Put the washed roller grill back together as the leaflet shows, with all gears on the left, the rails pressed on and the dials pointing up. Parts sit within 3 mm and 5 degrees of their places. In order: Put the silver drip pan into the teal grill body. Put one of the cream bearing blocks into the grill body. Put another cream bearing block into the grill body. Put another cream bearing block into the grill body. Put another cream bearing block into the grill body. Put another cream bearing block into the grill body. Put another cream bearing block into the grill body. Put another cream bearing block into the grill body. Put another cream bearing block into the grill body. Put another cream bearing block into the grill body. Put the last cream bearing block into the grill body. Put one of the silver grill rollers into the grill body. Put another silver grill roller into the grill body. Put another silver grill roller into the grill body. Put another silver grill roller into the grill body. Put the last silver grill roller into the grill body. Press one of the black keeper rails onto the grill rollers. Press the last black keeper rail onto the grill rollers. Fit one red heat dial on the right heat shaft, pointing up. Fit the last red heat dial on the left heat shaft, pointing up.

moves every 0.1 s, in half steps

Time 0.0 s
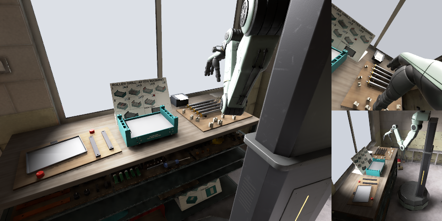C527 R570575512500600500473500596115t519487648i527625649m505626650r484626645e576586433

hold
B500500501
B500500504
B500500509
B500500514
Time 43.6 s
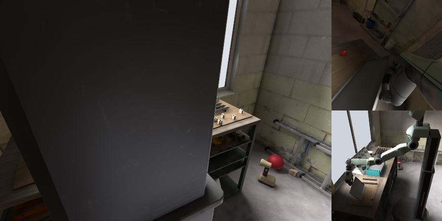C527 R334616455500600501419501442017t522531629i524580631m508554576r486552568e410553412

R501490498e500492500
R500478500e500478500
R500466500e500466500
R501454498e500464500
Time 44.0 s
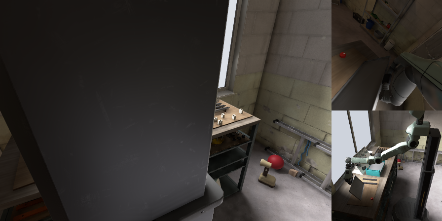C527 R334611455500600501419500442017t522531629i524580631m508554576r486552568e410549412

R501452498e500464500
R501460498e500464500
R500464500e500462500
R500466500e500462500
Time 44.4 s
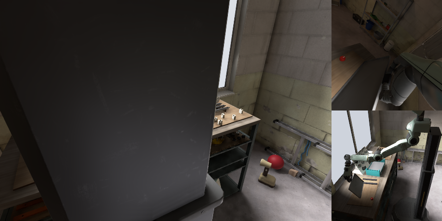C527 R334602455500600501419501442017t522531629i524580631m508554576r486552568e410542412

R500464500e500462500
R501462498e500462500
R501460498e500460500
R500462500e500458500
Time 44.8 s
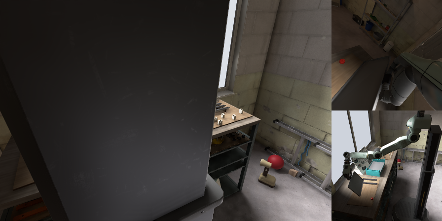C527 R334594455500600501419500442017t522531629i524580631m508554576r486552568e410533412

R500462500e499460502
R500468500e500462500
R500482500e500468500
hold
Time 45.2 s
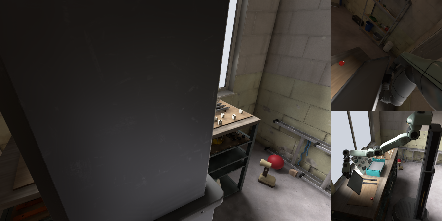C527 R334589455500600500419501442017t522531629i524580631m508554576r486552568e410526412

Rt503520492i504479489
hold
hold
R501496498
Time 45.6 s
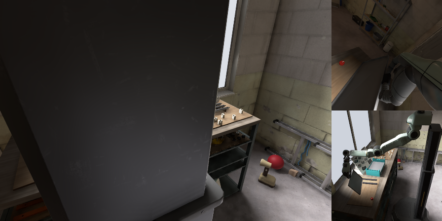C527 R334589455500600501419500442017t523531629i527580631m508554576r486552568e410526412

R501490498e500490500
R501478498e500476500
R500462500e500464500
R501454498e500462500
